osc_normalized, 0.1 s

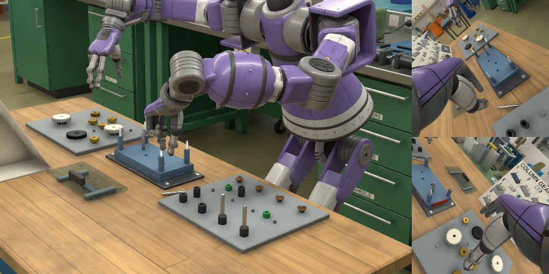R 475 -268 162, 0 0 -100, 90 43 0, 96, tips 15 -12 123, 24 105 124, 6 106 125, -10 40 66. L 581 155 118, 0 -1 -100, 8 100 -1, 9, tips 15 -30 124, 15 -63 125, 7 -44 74, -10 -40 66. Base. Camera 1408 1310 662, -59 -73 -34, -78 63 1

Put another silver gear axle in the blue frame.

[0.000, 0.000, 0.000, 0.000, 0.000, 0.000, -1.00, 0.000, 0.000, 0.000, 0.000, 0.000, 0.000, 0.000, 0.000, 0.000, 0.000, 0.000, 0.000, 0.003, 0.000, -0.019, 0.005, -0.001, -0.109, 0.82, 0.000, 0.000, 0.000, 0.000, 0.000, 0.000, 0.000, 0.000, 0.000, 0.000, 0.000, 0.000, 0.000, 0.000, 0.000]
